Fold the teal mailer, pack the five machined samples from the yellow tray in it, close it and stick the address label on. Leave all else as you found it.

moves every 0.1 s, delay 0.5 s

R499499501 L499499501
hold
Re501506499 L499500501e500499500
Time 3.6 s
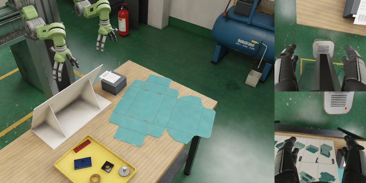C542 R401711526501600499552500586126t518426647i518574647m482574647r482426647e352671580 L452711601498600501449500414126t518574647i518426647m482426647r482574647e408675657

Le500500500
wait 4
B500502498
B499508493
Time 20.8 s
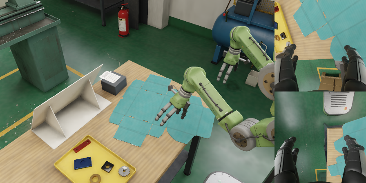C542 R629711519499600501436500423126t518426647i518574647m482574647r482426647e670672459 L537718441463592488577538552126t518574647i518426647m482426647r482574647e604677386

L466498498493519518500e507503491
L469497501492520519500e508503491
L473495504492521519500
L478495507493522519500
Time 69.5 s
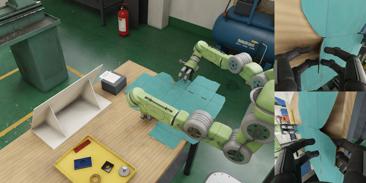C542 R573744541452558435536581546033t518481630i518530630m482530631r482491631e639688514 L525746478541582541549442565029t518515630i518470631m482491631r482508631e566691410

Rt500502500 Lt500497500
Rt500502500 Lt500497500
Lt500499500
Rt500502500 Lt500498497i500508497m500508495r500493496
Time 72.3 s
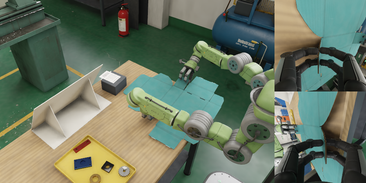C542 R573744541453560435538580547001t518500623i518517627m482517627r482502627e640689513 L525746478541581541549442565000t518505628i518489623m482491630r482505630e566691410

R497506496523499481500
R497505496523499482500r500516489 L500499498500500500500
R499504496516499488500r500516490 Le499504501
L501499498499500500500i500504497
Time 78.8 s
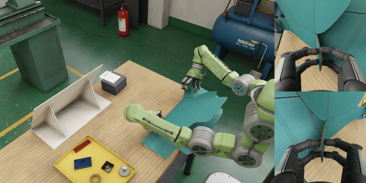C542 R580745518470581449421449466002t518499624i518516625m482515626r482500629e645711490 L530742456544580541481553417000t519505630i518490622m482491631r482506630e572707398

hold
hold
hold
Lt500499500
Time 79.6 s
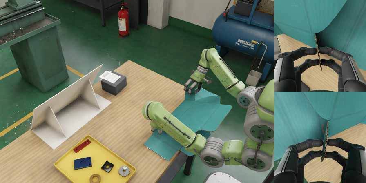C542 R581744515462588470433452443005t518500623i518520626m482515626r482499631e650720481 L534742455522587544457549424001t519502629i518485622m482492630r482508630e583717394

hold
Lm500523482
hold
Lr500477480
hold
hold
Li500510496
Lr500477479
hold
hold
Lm500523483
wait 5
Lt500500501
hold
hold
Lt500499499
Lm500522484
hold
hold
hold
R501506499 L500507500
R500509499 L501510500
L501511500m500521485
R500508499m500492496 Lt500493491i500506501m500521486r500478485
Li500506502
Lt500494493
Rr500519484 Li500508499
hold
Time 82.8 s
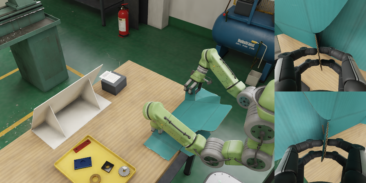C542 R581745515462587470433452444005t518500623i518521625m482515625r482499630e650720481 L534742455521587544457549424001t519503629i518485621m482492629r482508629e583718395

hold
hold
R500507498
hold
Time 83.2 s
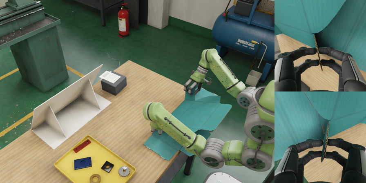C542 R581745515462587470433452444005t518500623i518521625m482515625r482498630e650720481 L534743455520587545457549424001t519501627i518484624m482492628r482508629e583718394

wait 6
R503505500489503495500 L498506498496496487500
R505504501477508490500 L495503495494492475500
R505502501473510488500 L494500495492490470500
R506498501475509488500m500492497r500518485 L494496495492490471500i500507496
R507498500475512489500i500488494 L496495494493487472500t500493493
R508500501474518491500 L496498493495482472500t500493492
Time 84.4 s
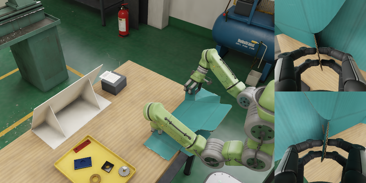C542 R581745515462587470433451445005t518500623i518521625m482515625r482499630e650719483 L534743455521587545457549424001t519501627i518484625m482492628r482508629e582717395

R507503501472521491500 L496502494495479470500
R506505502471521490500 L495503495495479469500i500505497r500480485
R505504501473522490500 L495502496494477471500
R504501500477525489500 L497501496493475474500m500523485
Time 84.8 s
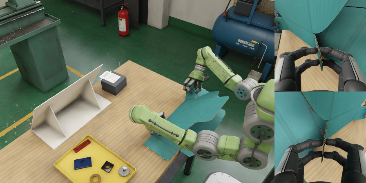C542 R582745515470577444418449474003t518500623i518519627m482515625r482500629e646707491 L532742454549577542490553416000t519503628i518486626m482491629r482507630e571702397

R504499498479526489500 L499500496492474476500i500503498m500523484r500481486
R504498497478526489500 L500499496493475476500
R499499501482519492500e509504492 L496499500495481481500t499491491i500502499e505510493
R490500509e496486511 L489499507497490489500e493508501
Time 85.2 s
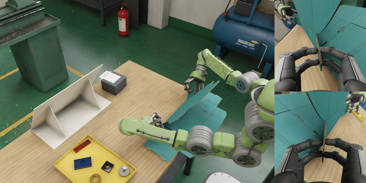C542 R583746515461556427410460518002t518500623i518518627m482515626r482500629e648705496 L530743453563556554534543416000t519503628i518488625m482491630r482506630e564698395

R482501517497503500500 L482500515m500523483r500482487
R478500522 L477499520r500483487
R479501520 L477500519
R481499517 L480498517
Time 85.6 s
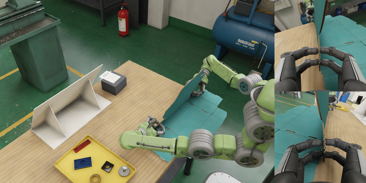C542 R583745515443541429419485556000t518500623i518516627m482516626r482500629e654707491 L529743452557541571571518432000t519504628i518489624m482491630r482505630e568701390

R487498510499507497500e496507503 L487498511497493497500
R494498503496516492500e509516483 L494497505493484493500
R499498498493523489500 L499497501490478490500
R500497497491525490500 L501496500491476488500
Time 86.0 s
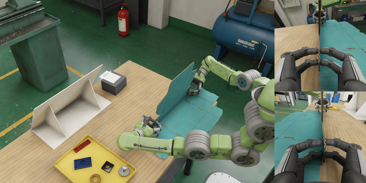C542 R576746522441539429421489560000t518500623i518516627m482516626r482500629e647702501 L521743459557539572575513435000t518504628i518488625m482490630r482505629e559701394

R500499499492519493500 L500499500494481490500
Li500501500m500524482r500483488
R500500502499503500500 L498500501500497498500
Ri500492495
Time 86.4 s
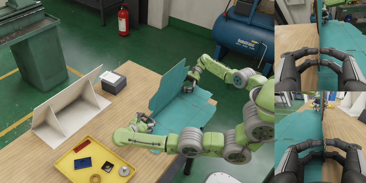C542 R570746526435541436429498570000t518500623i518515626m482516626r482500629e649706496 L516743463549541577583505445000t518504628i518488624m482490630r482505629e562702394

hold
R502499500r500516486 Lm500523482r500484489
Ri500496498m500495498r500508494 Lt500495496i500501500m500512493r500492495
Ri500500501m500499500r500501500 Lt500501500i500499500m500501500r500499500
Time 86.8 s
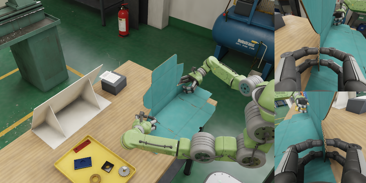C542 R570745525427542447445510583000t518499623i518515626m482516626r482500629e653708491 L516743463537543583593493463000t518504628i518488625m482490630r482505629e568704392

Rt500499500i500501500m500501500r500499500 Lm500499500r500501500
Rt500498500i500502500m500502500r500498500 Lt500502500i500498500m500498500r500502500
Rt500497500i500502499m500502500r500498499 Lt500502500i500498500m500498500r500502500
Rt500496501i500503500m500503500r500497500 Lt500503500i500496500m500497500r500503500
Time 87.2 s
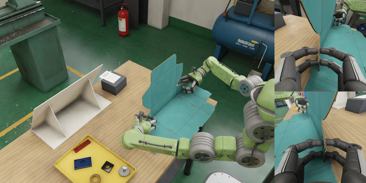C542 R570746525426542447446510583000t518499623i518515626m482516626r482500629e653708490 L516743463536542583593493463000t518504628i518488625m482490630r482505629e569705392

Rt500486504i500510502m500510502r500486501 Lt500511501i500489503m500492500r500512501
Rt500483507i500511503m500512503r500480502 Lt500515503i500485504m500489500r500515501
Rt500486506i500508503m500510503 Li500488504
Rt500492503i500503502m500505502r500490501 Li500495503r500507500
